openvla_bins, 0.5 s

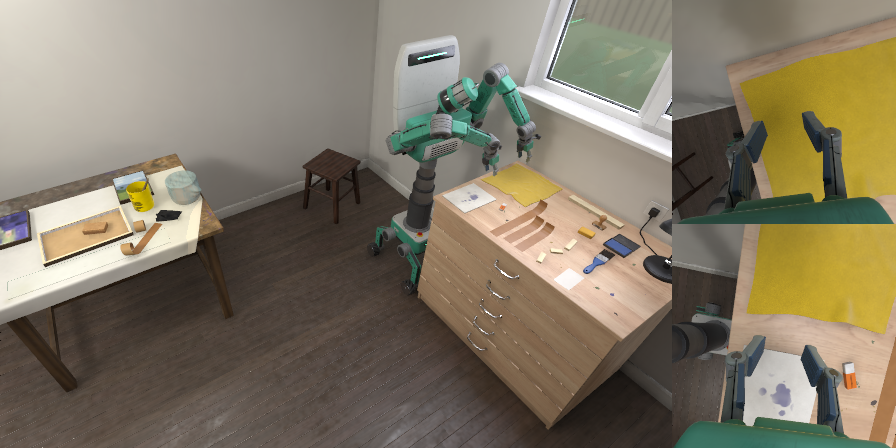R 866 -294 2312, 29 60 75, 51 57 -65, 47. L 1100 -388 2419, 29 59 75, 51 57 -65, 46. Base. Camera 2310, 1 -76 -66

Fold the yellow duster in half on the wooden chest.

132 134 153 128 126 126 103 133 133 157 128 126 126 101 128 128 128
